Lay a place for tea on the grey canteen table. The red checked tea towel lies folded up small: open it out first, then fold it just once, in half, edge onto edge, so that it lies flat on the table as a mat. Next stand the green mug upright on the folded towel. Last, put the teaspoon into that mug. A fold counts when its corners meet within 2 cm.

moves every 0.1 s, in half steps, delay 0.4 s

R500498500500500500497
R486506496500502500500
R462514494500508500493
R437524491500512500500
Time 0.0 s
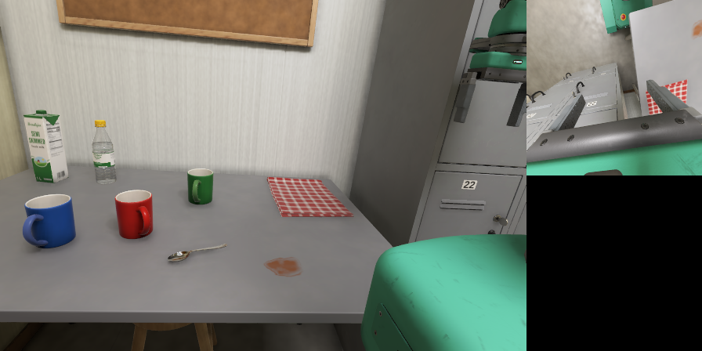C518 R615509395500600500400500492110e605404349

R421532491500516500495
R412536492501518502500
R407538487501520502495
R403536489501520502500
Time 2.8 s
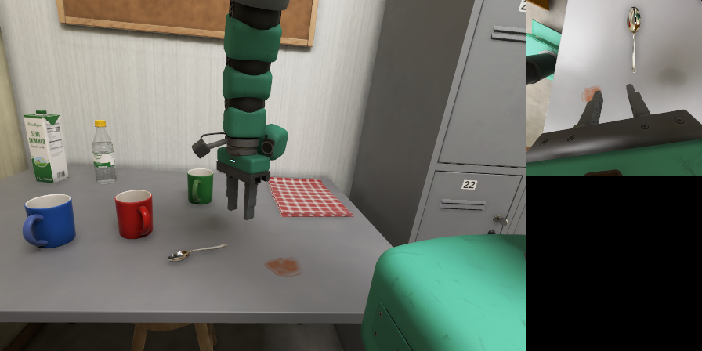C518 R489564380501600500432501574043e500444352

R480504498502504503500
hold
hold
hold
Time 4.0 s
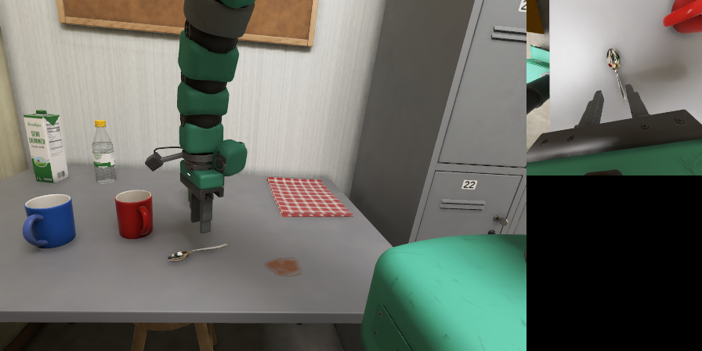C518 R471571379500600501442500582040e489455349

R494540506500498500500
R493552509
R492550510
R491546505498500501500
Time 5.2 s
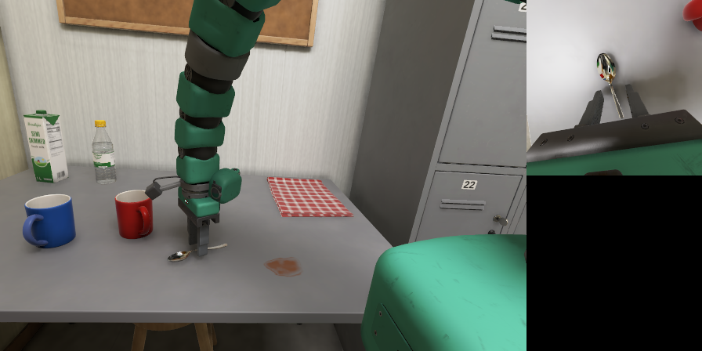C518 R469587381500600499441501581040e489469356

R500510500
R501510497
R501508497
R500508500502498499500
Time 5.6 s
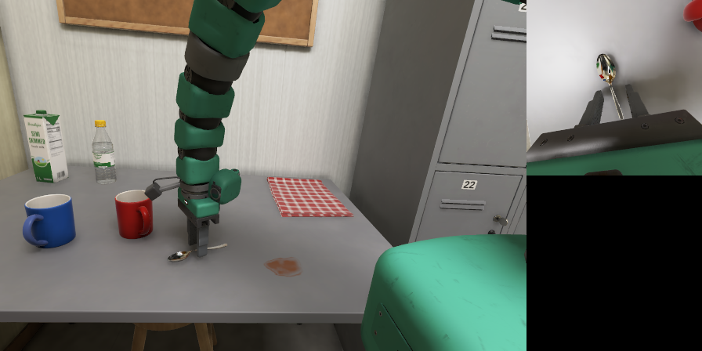C518 R469588381500600499441501581040e489469356

R498508501
R500498500500500500500
hold
hold
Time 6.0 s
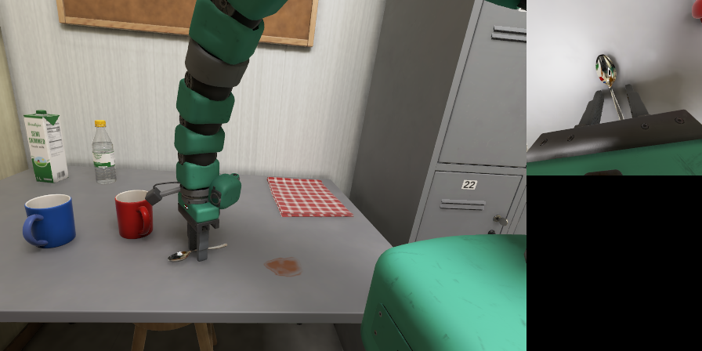C518 R469590381500600499441501581040e489471357

hold
hold
hold
R499496498501500502476
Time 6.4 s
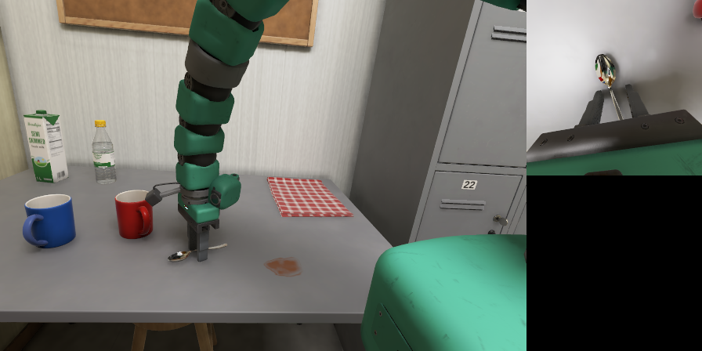C518 R469590381500600499441501581040e489472357

R499496498503500501460
R500496500
hold
hold
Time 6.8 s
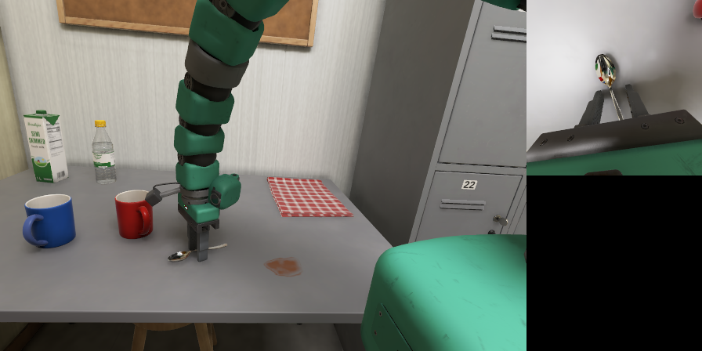C518 R469590381500600499441501581040e489472357

hold
hold
hold
hold
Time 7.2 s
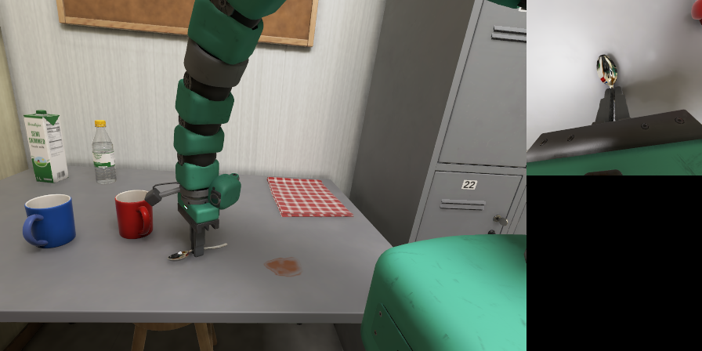C518 R469590381500600501441500581005e489471356

R499468498
R491440493498502501500
R465440476498508501500
R436458461500512500500
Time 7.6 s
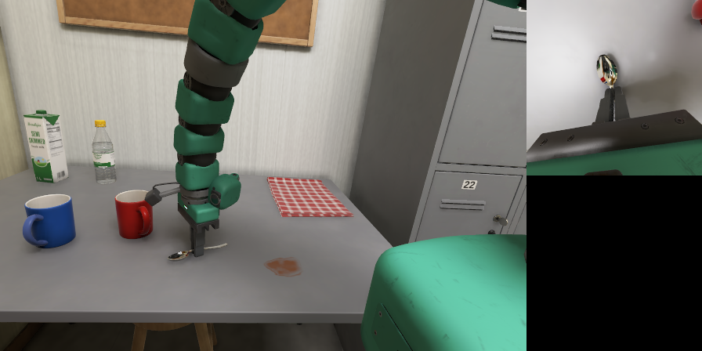C518 R469590381500600501441500581005e489471356

R415478450500514500500
R410490449498514501500
R409498447498516501500
R404496447499516503500
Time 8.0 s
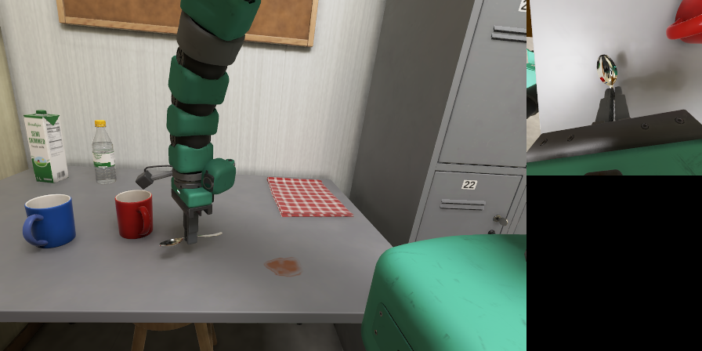C518 R464580378500600500444500583005e488464353

R408500445498516501500
R410504449499516503500
R424524457499512503500
R444544468499510503500
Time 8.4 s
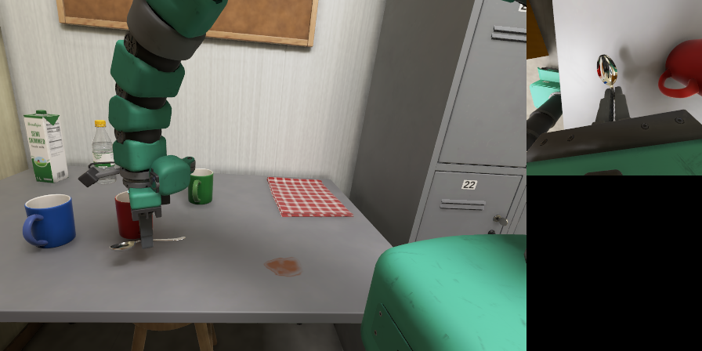C518 R445578366500600501454500589005e480466345

R465550484
R489544493
R501526502
hold
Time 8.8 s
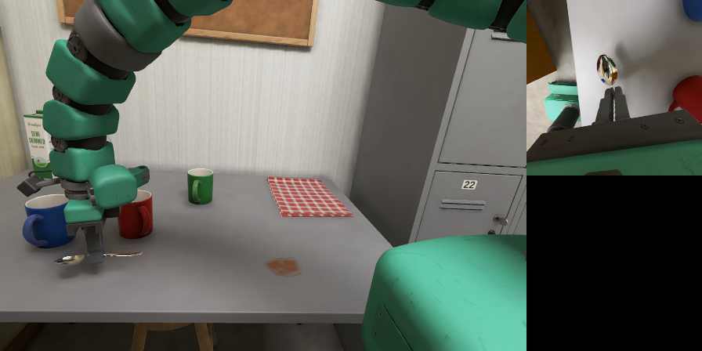C518 R428582356501600500463500593005e471473342

hold
hold
hold
hold
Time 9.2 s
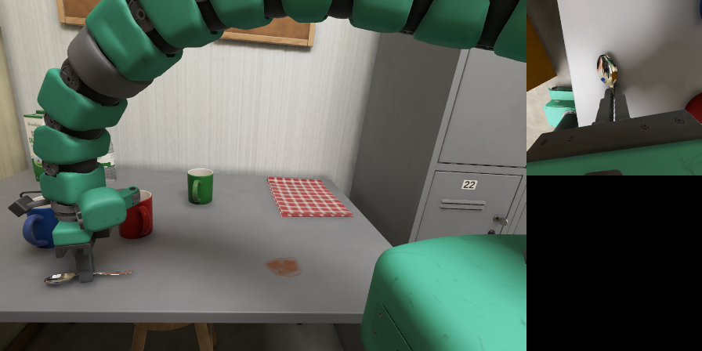C518 R425590355499600500465500593005e468481343

hold
hold
R499498498500500500527
hold
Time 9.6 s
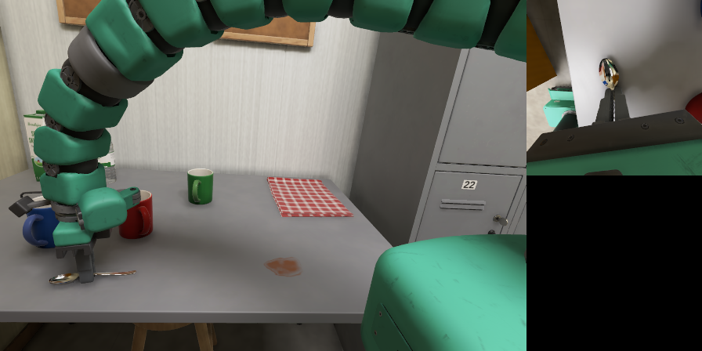C518 R425590355499600500464500593005e468481343

hold
hold
hold
hold
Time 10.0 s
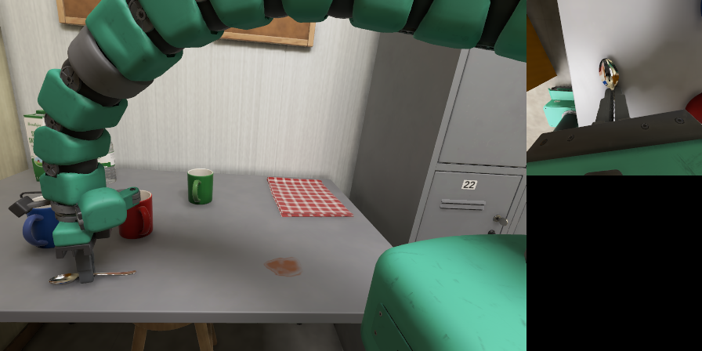C518 R425590355499600500464500593005e468481343

R502486499
R502458499
R506432506500498500503
R518422522502496499500
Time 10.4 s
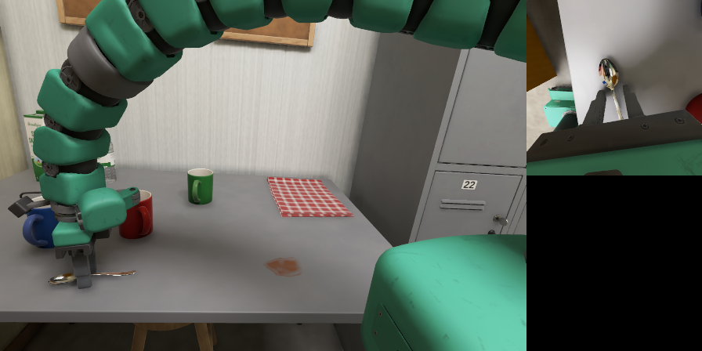C518 R425590355499600500464500593032e468481343

R529428534503490501509
R532446539505478501500
R536458542508468502509
R541466546508466502500e536470502
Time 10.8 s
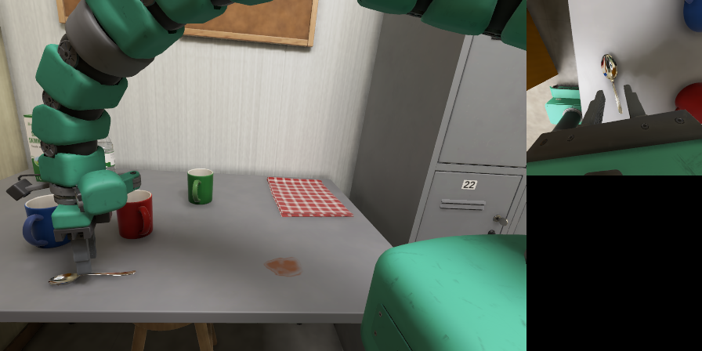C518 R426580356499600500463499593035e469475341

R546462552508466502510
R549466552508466502500
R549466555508466502509
R548468558508466502500
